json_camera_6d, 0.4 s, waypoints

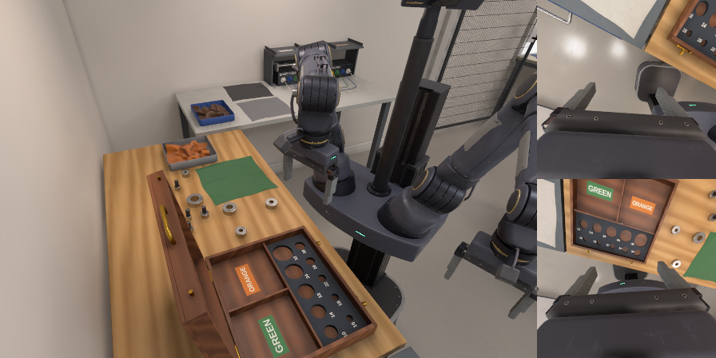R 90 17 728, -2 80 60, -70 -44 56, 110. L 428 227 629, -2 80 60, -70 -44 56, 110. Base. Camera 772, 2 -80 -60
{"right": {"position": [0.090, 0.017, 0.728], "rotation": [-0.714, 0.409, -0.569, -0.700, -0.441, 0.562], "gripper": 0.110}, "left": {"position": [0.428, 0.227, 0.629], "rotation": [-0.713, 0.409, -0.569, -0.701, -0.441, 0.561], "gripper": 0.110}, "base": [0.000, 0.000, 0.000]}

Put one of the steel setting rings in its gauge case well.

{"right": {"position": [0.088, 0.017, 0.735], "rotation": [-0.714, 0.409, -0.568, -0.700, -0.440, 0.562], "gripper": 0.110}, "left": {"position": [0.427, 0.226, 0.629], "rotation": [-0.713, 0.410, -0.569, -0.701, -0.440, 0.561], "gripper": 0.110}, "base": [0.000, 0.000, 0.000]}
